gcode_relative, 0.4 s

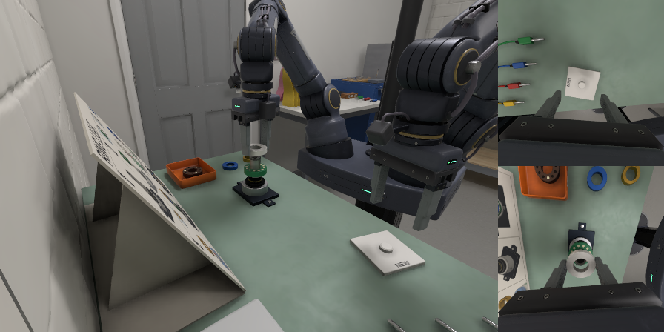R 463 -116 1009, 0 -1 -100, -100 0 0, 53. L 444 204 980, 0 1 -100, -35 -94 0, 75. Base. Camera 875 302 1223, -62 -67 -41, -73 68 0

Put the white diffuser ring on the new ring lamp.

T1 G91 G1 X0.6 Y-1.0 Z-6.3 A0.0 B0.0 C0.0 S47.0
